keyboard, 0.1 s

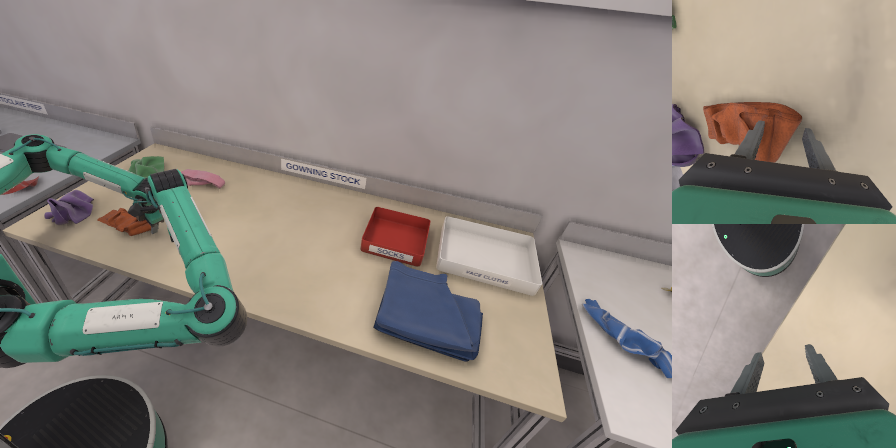R -380 703 741, 0 100 1, -41 -1 91, 61. L -641 872 1036, -34 90 27, 71 43 -56, 56. Base. Camera 901, 4 62 78, 100 -7 0

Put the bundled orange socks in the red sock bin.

L> f1
